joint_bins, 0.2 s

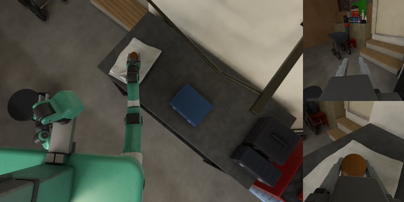R joints -7 42 56 0 -42 0, 661 -120 64, 82 10 -56, 12 -99 0, 53. L joints 45 -20 137 39 -49 -35, 335 372 129, 94 27 -23, 28 -96 0, 28. Torso joints 253. Base. Camera 166 -278 1139, 18 2 -98, 8 -100 -1

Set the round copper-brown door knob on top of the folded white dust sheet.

128 130 115 128 139 128 137 128 128 128 128 128 128 88 128 128 128 128
